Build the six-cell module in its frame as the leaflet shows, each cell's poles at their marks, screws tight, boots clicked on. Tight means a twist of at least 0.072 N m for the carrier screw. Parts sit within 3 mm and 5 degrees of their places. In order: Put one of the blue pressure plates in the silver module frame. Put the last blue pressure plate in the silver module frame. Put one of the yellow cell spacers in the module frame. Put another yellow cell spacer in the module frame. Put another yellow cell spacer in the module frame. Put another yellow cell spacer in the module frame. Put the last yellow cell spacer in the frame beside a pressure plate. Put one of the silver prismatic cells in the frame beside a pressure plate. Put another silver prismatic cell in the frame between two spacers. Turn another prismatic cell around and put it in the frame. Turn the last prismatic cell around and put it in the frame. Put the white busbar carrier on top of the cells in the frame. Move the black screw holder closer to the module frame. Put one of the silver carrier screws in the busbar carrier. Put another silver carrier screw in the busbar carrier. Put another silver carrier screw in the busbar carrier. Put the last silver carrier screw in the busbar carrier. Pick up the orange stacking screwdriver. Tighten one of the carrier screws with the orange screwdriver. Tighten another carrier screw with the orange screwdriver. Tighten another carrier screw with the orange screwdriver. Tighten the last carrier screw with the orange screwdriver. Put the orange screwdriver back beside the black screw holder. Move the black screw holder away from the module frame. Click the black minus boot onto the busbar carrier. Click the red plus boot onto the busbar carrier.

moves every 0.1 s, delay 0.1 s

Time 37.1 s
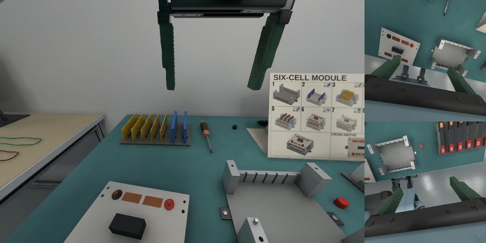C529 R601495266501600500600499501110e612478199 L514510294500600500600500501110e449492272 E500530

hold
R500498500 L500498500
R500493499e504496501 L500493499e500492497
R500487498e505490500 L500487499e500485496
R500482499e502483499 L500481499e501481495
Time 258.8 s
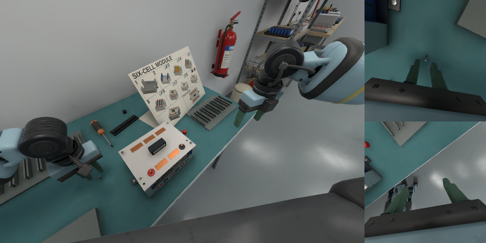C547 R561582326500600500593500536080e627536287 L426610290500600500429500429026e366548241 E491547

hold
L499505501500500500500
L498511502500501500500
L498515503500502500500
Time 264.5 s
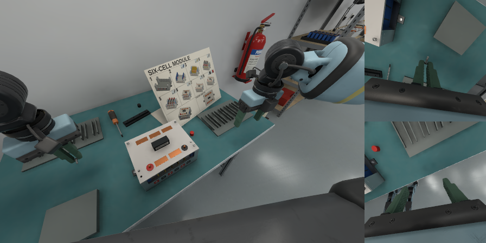C547 R561582326500600500593500536080e627536287 L424583291500600500427500432008e366538241 E491547

hold
L503500500500494498500
L506500499500487496500
L511501498499476492500
L516501497497466487500
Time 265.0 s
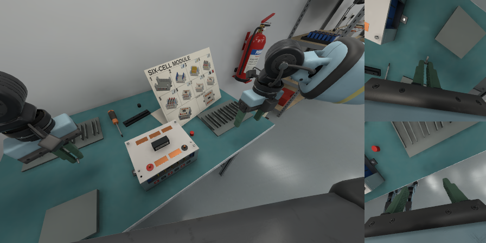C547 R561582326500600500593500536080e627536287 L426583291504600501438503422008e366539240 E491547

L520501497494457484500
L522501497490451483500e494503487
L524501496486448482500e494502486
L524500496483449481500e494504485
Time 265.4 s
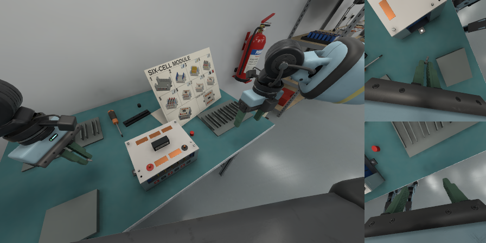C547 R561582326500600500593500536080e627536287 L434583290525597501492503400008e364540237 E491547

L524500496479451481500
L523500497476452481500
L523499497473454481500
L523499496469457480500
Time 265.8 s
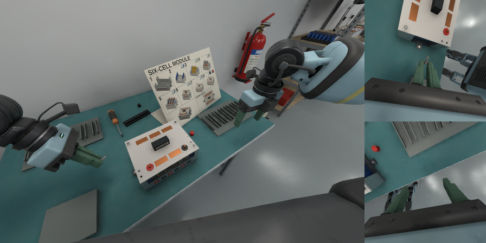C547 R561582326500600500593500536080e627536287 L445583288552586502558467426008e363542232 E491547

L523499496466459480500
L522499496463461481500e498502493
L521498496461465481500
L522498497459467480500
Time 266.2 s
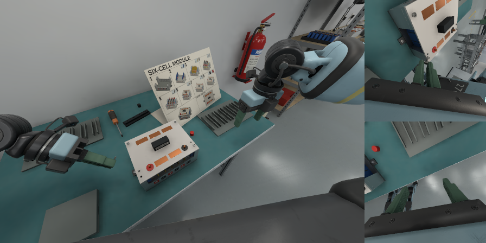C547 R561582326500600500593500536080e627535287 L455583287574567502568426497008e362545228 E491547

L522498496456470480500
L521498496454474480500
L521498496453477480500
L520498497453481481500
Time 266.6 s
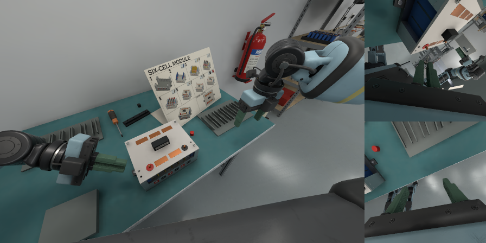C547 R561582326500600500593500536080e627535287 L464582285590543503529435570008e362549228 E491547

L517498497458486483500
L513501497466490486500e503520500
L509508498478495491500e503522499
L505514499487498495500e504520500
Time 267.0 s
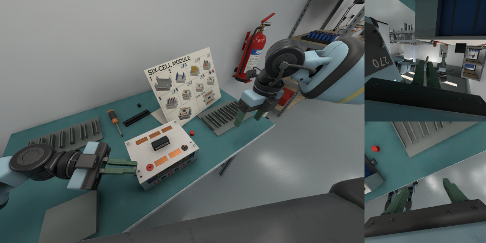C547 R561582326500600500593500536080e627535286 L472581284598521504498488599008e363556229 E491547

L502516499e503515499
L501514499e502511498
L500508500500500500500
hold
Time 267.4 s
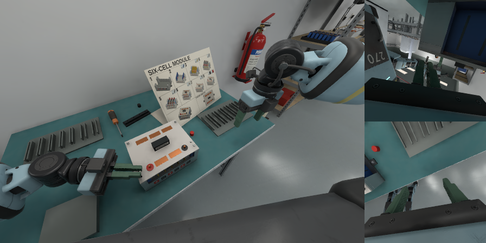C547 R561582326500600500593500536080e627536287 L473588284599516504496500600008e364563229 E491547

hold
hold
L500501499
L499501498
L499501498e500504496
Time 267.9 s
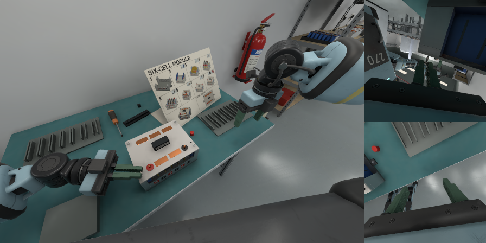C547 R561582327500600500593500536080e627536287 L473589283599516504496500600008e364564229 E491547

L499501498e500505495
hold
hold
hold
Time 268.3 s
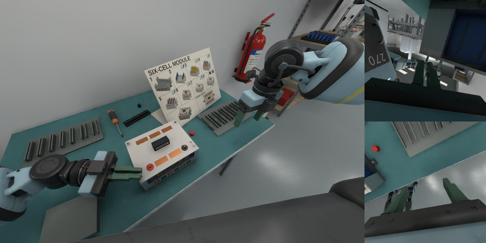C547 R561583327500600500593500536080e627536287 L473589283599516504496500600008e364565228 E491547

L500501501
hold
L501502500e501506498
L501503500e501507498
L500503500e501505499
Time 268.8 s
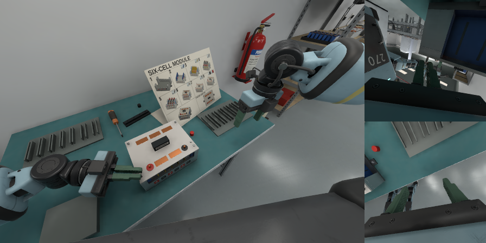C547 R561583327500600500593500536080e627536287 L473590283599516504496500600008e365566227 E491547

L500502500
L500501500
hold
hold
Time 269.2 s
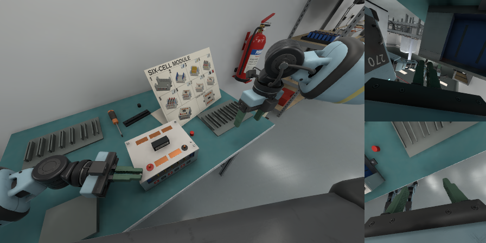C547 R561582326500600500593500536080e627536287 L473590283599516504496500600008e365567227 E491547

L500502500
L500503500
L499504500
L500503500
L500502500
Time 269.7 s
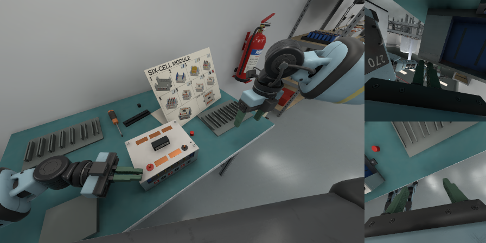C547 R561582326500600500593500536080e627536287 L473592283599516504496500600008e365568227 E491547

L500501500
hold
hold
L500501500500500500510
L500501500500500500506
